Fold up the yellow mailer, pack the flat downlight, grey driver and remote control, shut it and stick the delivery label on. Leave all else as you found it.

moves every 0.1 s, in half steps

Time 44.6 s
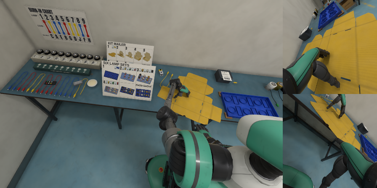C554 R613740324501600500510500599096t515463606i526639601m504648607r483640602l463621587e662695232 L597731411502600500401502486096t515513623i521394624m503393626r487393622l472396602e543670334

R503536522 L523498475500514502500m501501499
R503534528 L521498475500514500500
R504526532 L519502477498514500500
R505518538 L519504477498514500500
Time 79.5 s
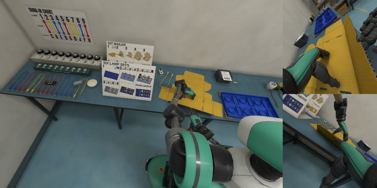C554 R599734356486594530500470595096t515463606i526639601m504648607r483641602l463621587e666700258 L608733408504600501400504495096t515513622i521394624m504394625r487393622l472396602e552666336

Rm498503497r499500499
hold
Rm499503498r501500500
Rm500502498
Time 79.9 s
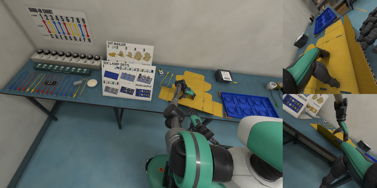C554 R599734356486594530500470595096t515463606i526639601m503650607r483641602l463621587e666700258 L608733408503600501400503495096t515513622i521394624m504395625r487393622l472396602e552666336

Rm501501499 Lm501514502
Rm502500499
Rm502499499
hold
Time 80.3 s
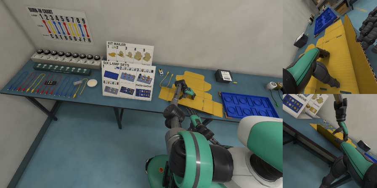C554 R599734356486594530500470595096t515463606i526639601m505648607r483641602l463621587e666700258 L608733408503600501400503495096t515513622i521394624m504395625r487393622l472396602e552666336

Rm501499500 Lm501513503
Rm500500501
Rm499500502 Lt499495501m501512503
R499502508m499501500
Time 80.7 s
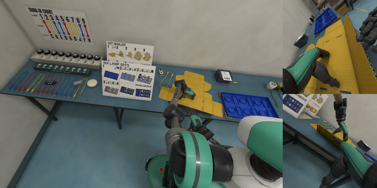C554 R599734356486594530500470595096t515463606i526639601m505647608r483640602l463621587e666700258 L607733408504600501400504495096t515512623i521394624m504395626r487393622l472396602e552666336

R497502527500500502500m498501499
R496502545m497502498
R502500550m497503497r500501499 Lm501512502
R508496545m498504496e502498534
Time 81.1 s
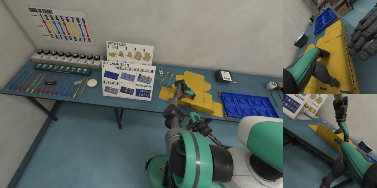C554 R598734362485594531501469595096t515463606i526639601m502647608r483641602l463621587e664700263 L607733408504600501400504495096t515512623i521394624m504394626r487393622l472396602e552666336

R510498535m501505495
R509502527m503506494
R509504525m505507493r500500501 Lt500496501m501511502
R507504523m504506494
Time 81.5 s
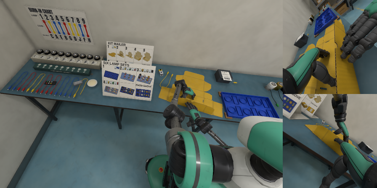C554 R600734368485594531501469595096t515463606i526639601m507651604r483641602l463621587e665700267 L607733408504600501400504495096t515512623i521394624m504394626r487393622l472396602e552666336

R506504517
Rm498498502r499501498
Rm497495505r499505493
Rr498505493 Lm500510502
